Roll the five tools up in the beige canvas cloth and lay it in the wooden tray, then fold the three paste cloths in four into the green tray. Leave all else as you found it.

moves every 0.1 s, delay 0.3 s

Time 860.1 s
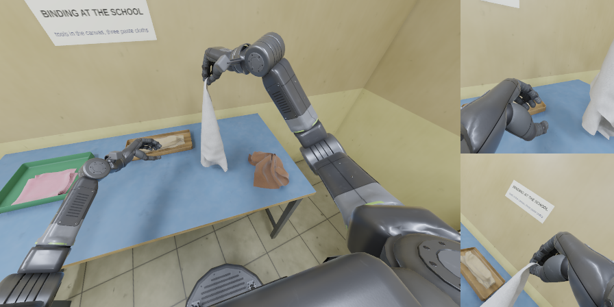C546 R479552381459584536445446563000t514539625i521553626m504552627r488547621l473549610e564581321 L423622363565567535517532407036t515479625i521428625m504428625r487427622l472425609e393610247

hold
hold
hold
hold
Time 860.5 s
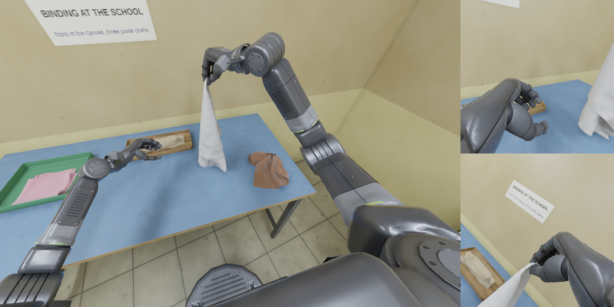C546 R479552381459584536445446563000t514539625i521553626m504552627r488547621l473549610e564581321 L423622363565567535517532407036t515479625i521428625m504428625r487427622l472425609e393610247

hold
hold
hold
hold
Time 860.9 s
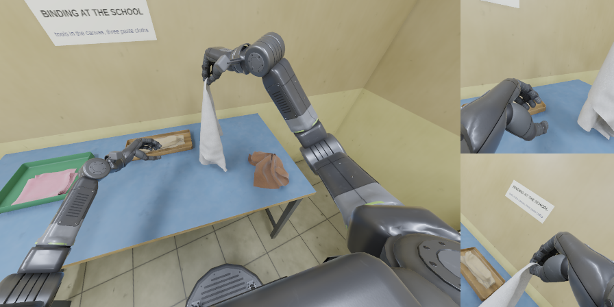C546 R479552381459584536445446563000t514539625i521553626m504552627r488547621l473549610e564581321 L423622363565567535517532407036t515479625i521428625m504428625r487427622l472425609e393610247

hold
hold
hold
hold
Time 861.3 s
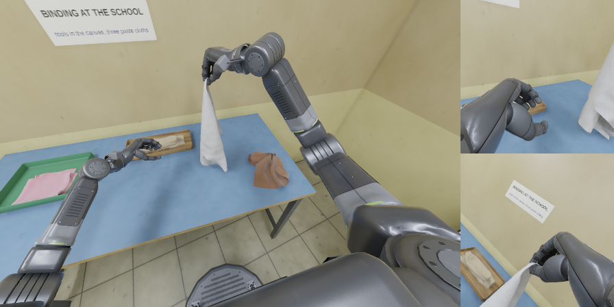C546 R479552381459584536445446563000t514539625i521553626m504552627r488547621l473549610e564581321 L423622363565567535517532407036t515479625i521428625m504428625r487427622l472425609e393610247

hold
hold
hold
hold
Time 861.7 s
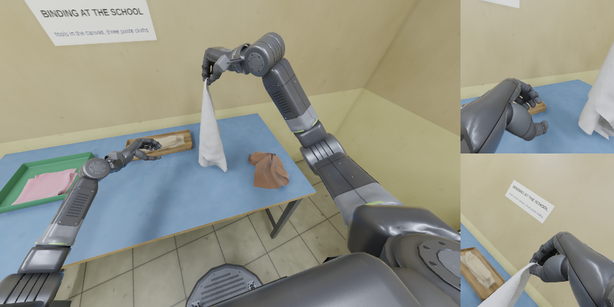C546 R479552381459584536445446563000t514539625i521553626m504552627r488547621l473549610e564581321 L423622363565567535517532407036t515479625i521428625m504428625r487427622l472425609e393610247

hold
hold
hold
hold
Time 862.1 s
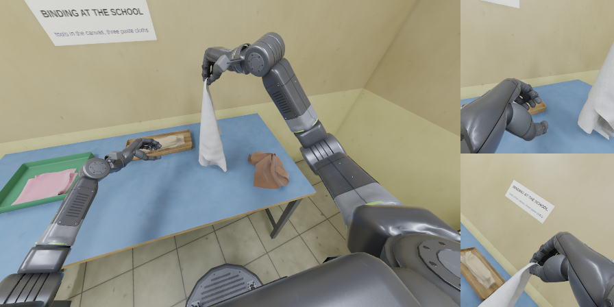C546 R479552381459584536445446563000t514539625i521553626m504552627r488547621l473549610e564581321 L423622363565567535517532407036t515479625i521428625m504428625r487427622l472425609e393610247

hold
hold
hold
hold
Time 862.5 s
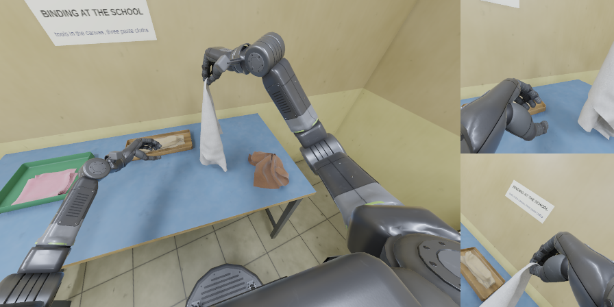C546 R479552381459584536445446563000t514539625i521553626m504552627r488547621l473549610e564581321 L423622363565567535517532407036t515479625i521428625m504428625r487427622l472425609e393610247

hold
hold
hold
hold
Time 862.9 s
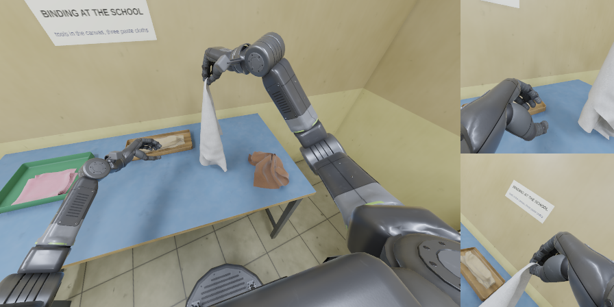C546 R479552381459584536445446563000t514539625i521553626m504552627r488547621l473549610e564581321 L423622363565567535517532407036t515479625i521428625m504428625r487427622l472425609e393610247

hold
hold
hold
hold
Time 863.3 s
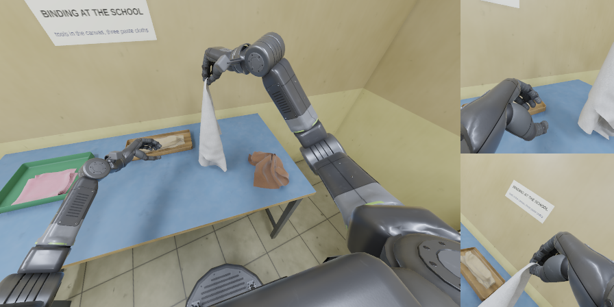C546 R479552381459584536445446563000t514539625i521553626m504552627r488547621l473549610e564581321 L423622363565567535517532407036t515479625i521428625m504428625r487427622l472425609e393610247

hold
hold
hold
hold
hold
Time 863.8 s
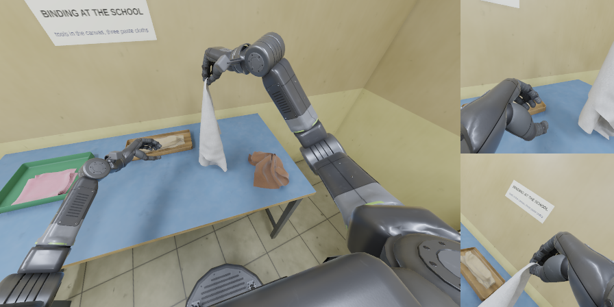C546 R479552381459584536445446563000t514539625i521553626m504552627r488547621l473549610e564581321 L423622363565567535517532407036t515479625i521428625m504428625r487427622l472425609e393610247

hold
hold
hold
hold
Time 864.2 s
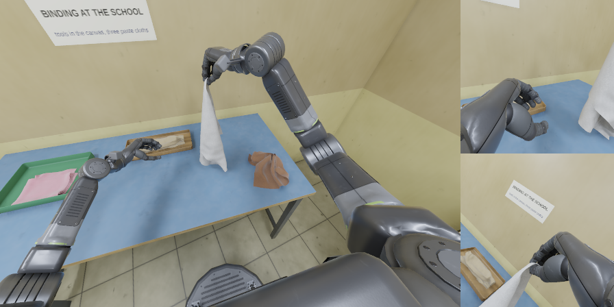C546 R479552381459584536445446563000t514539625i521553626m504552627r488547621l473549610e564581321 L423622363565567535517532407036t515479625i521428625m504428625r487427622l472425609e393610247

R500497495501498500500 L498498497500501500500
R499494491501495499500 L496498494499503499500
R498491486502491498500 L493498491499504499500
R497488483502489498500 L492498489498505498500
R497487482502488498500 L492498489498506498500
R497487482502488498500 L492498489498506498500
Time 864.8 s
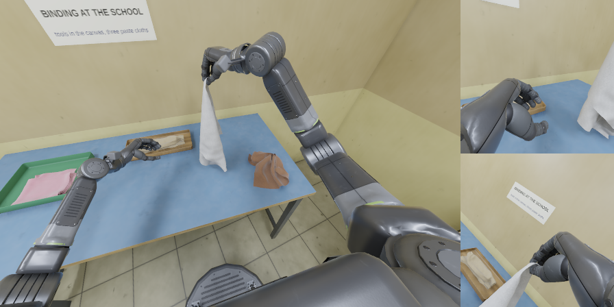C546 R479551379458584535442446561000t514539625i521553626m504552627r488547621l473549610e564580322 L422621361567567533515531406036t515479625i521428625m504428625r487427622l472425609e392610246

R497488481501488498500 L492498490499506498500
R497488481501488498500 L492498489499506498500
R496487482502488498500 L492497489498507498500
R496487482502487498500 L491497488498507499500
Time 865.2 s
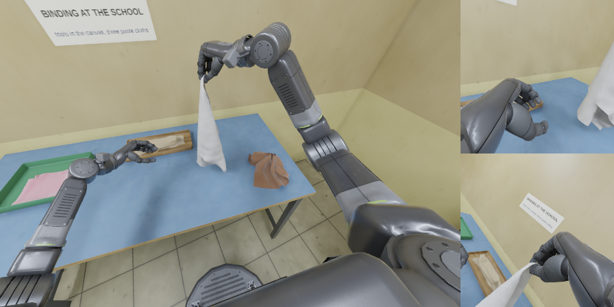C546 R477546372456584530431446549000t514539625i521553626m504552627r488547621l473549610e565577323 L418621357571566526509529405036t515479625i521428625m504428625r487427622l472425609e390608245

R496488481502487498500 L491497489498506499500
R496489481502488498500 L492498490499506498500
R495491481502488499500 L493497490499506498500
R495493482502488499500 L493497490499506498500
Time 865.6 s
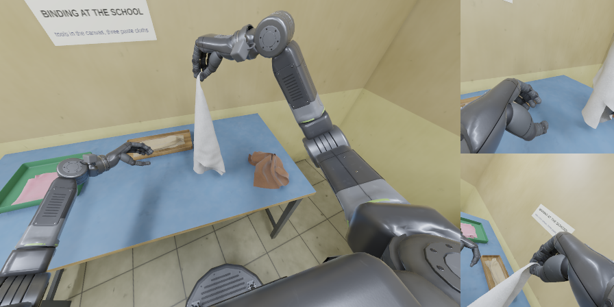C546 R475542365453585525423447535000t514539625i521553626m504552627r488547621l473549610e563574324 L415620352574565518500527404036t515479625i521428625m504428625r487427622l472425609e389607245

R495495482502488500500 L492498489498506498500
R496496482502488500500 L493498489498507498500
R496497483502487500500 L493498488498507498500
R496497483502487500500 L494497488498506498500
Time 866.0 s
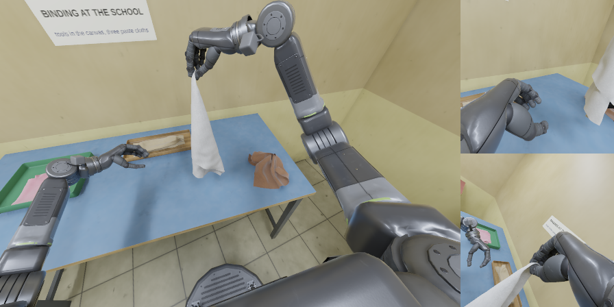C546 R473539358452585520418448522000t514539625i521553626m504552627r488547621l473549610e562573324 L412620349577563512494525403036t515479625i521428625m504428625r487427622l472425609e388606246

R495497483502488501500 L494498488498506498500
R495497482502488501500 L495498488498506499500
R496498483502488500500 L497498488498506499500
R496497482502487500500 L498499488498506498500
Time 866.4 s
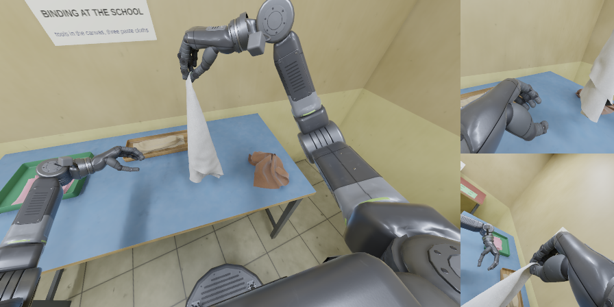C546 R470538350448585513415448504000t514539625i521553626m504552627r488547621l473549610e559573325 L408619344580560503486523404036t515479625i521428625m504428625r487427622l472425609e387603247

R495497482502487500500 L499499488498506498500
R494497482502488500500 L499499488498506498500
R494497483502488501500 L500498487497506498500
R494497483502488501500 L501499487497506498500
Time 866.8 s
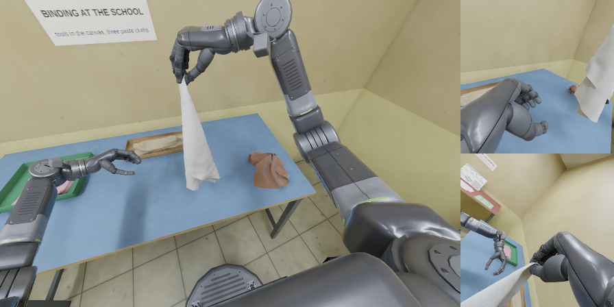C546 R468537344447584508416447490000t514539625i521553626m504552627r488547621l473549610e557573325 L407619339581559496479521404036t515479625i521428625m504428625r487427622l472425609e386602247

R495497484502488500500 L501499487497506498500
R496497483503488500500 L501499487498506498500
R496497482503488500500 L500499486498506498500
R496497482502487501500 L500499486498506498500
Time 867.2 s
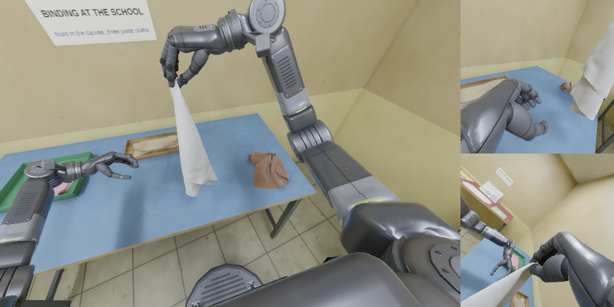C546 R465537337445584501419447475000t514539625i521553626m504552627r488547621l473549610e552572325 L406619334582556487472518406036t515479625i521428625m504428625r487427622l472425609e385601247

R495497482502487500500 L500499486497506498500
R495498482502488500500 L501499486498506499500
R495497482502488500500e493493501 L501499486498506499500
R495497482502488501500e498489502 L501499486498506498500e496497500
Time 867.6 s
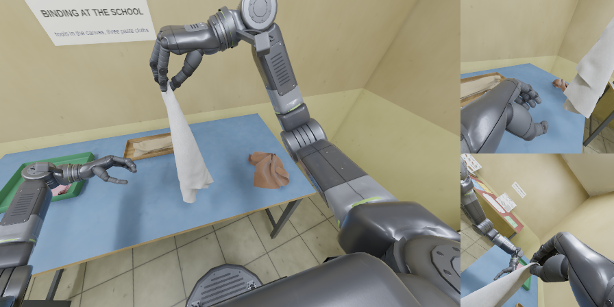C546 R463536330446584495424448460000t514539625i521553626m504552627r488547621l473549610e547571325 L406619329582553479465516408036t515479625i521428625m504428625r487427622l472425609e385601247

R495496482502488501500e500486503 L501499487497506498500
R495496482502488501500e498487502 L501498487497506498500
R496496485502489500500e496488501 L501499488498506498500
R497497487502490500500e496489501 L501499489498505499500
